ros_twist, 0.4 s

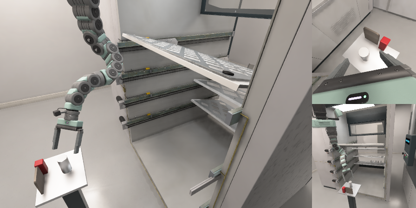R 140 -458 948, -1 -61 -79, -100 2 0, 110. Base. Camera 683 -909 1555, -16 83 -53, 98 20 0

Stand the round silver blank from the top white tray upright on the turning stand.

twist: {linear: {x: 0.000, y: 0.032, z: 0.056}, angular: {x: 0.00, y: 0.00, z: 0.00}}
gripper: {position: 0.110}
cmd_vel: {linear: {x: 0.000, y: 0.000}, angular: {z: 0.000}}
